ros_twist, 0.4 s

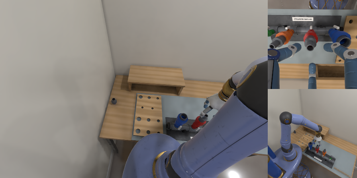R 335 -209 277, 0 0 -100, 50 87 0, 56, tips 0 -36 147, 31 18 146, -31 18 147. Base. Camera 14 158 843, 61 6 -79, 10 -100 0

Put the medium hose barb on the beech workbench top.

twist: {linear: {x: -0.003, y: -0.010, z: -0.013}, angular: {x: 0.00, y: -0.01, z: -0.01}}
gripper: {position: 0.056}
thumb: {thumb_x: 0.000, thumb_y: 0.000, thumb_z: 0.000}
index: {index_x: 0.000, index_y: 0.000, index_z: 0.000}
middle: {middle_x: 0.000, middle_y: 0.000, middle_z: 0.000}
cmd_vel: {linear: {x: 0.000, y: 0.000}, angular: {z: 0.000}}
